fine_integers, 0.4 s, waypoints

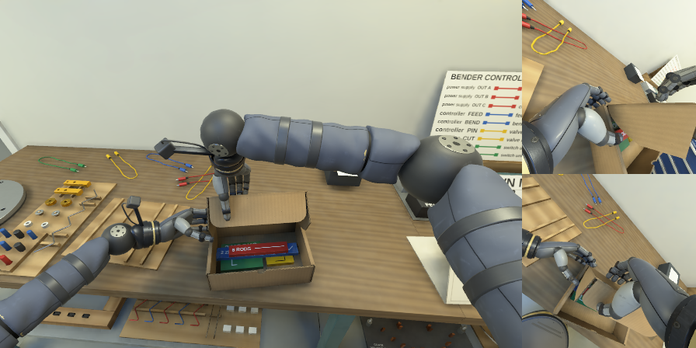R 524 71 1067, -24 -2 -97, 97 7 -24, 54, tips 15 13 124, 21 82 125, 4 82 125, -12 83 122, -27 85 109. L 555 120 957, -19 -97 -18, -97 15 21, 68, tips 14 -5 125, 21 -88 125, 4 -88 125, -12 -89 122, -27 -90 109. Base. Camera 136 -1 1455, 79 -1 -61, -1 -100 0
52401,7095,106654,-20229,-21713,2693,5408,1504,1297,12431,2109,8205,12542,416,8206,12504,-1215,8259,12194,-2720,8456,10903,55460,12047,95654,13116,-12841,8405,6815,1443,-500,12467,2111,-8795,12549,404,-8836,12529,-1228,-8866,12174,-2721,-9045,10876,0,0,0

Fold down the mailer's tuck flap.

51734,7029,105804,-20442,-22138,2023,5172,1611,1558,12434,2080,8249,12533,413,8272,12548,-1213,8273,12195,-2723,8469,10901,55533,12796,95465,12491,-13748,6612,6776,1533,-570,12466,2114,-8791,12551,401,-8855,12545,-1224,-8932,12142,-2717,-9058,10862,2,0,4
